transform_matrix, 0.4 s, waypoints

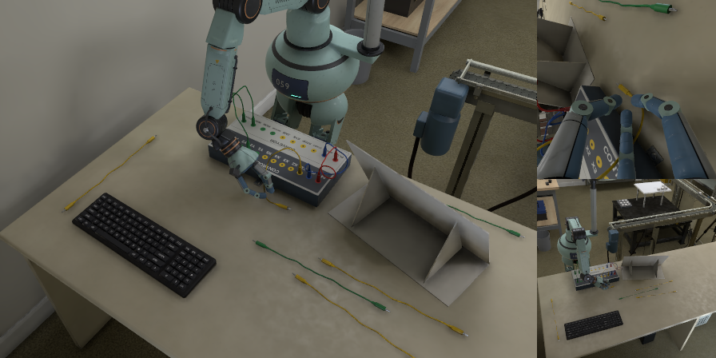R 491 178 52, -1 74 -67, 0 -67 -74, 16, tips 0 -16 147, 14 8 147, -14 8 146. Base. Camera 1336 759 1147, -58 -39 -71, -56 83 0
matrix: 1.000 0.004 -0.009 0.491 0.009 -0.669 0.744 0.178 -0.003 -0.744 -0.669 0.052; gripper: 0.016; thumb: 0.000 -0.016 0.147; index: 0.014 0.008 0.147; middle: -0.014 0.008 0.146
base: 0.000 0.000 0.000

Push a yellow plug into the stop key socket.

matrix: 0.991 0.085 -0.100 0.489 0.131 -0.663 0.737 0.201 -0.004 -0.744 -0.668 0.036; gripper: 0.017; index: 0.015 0.008 0.147; middle: -0.015 0.009 0.147
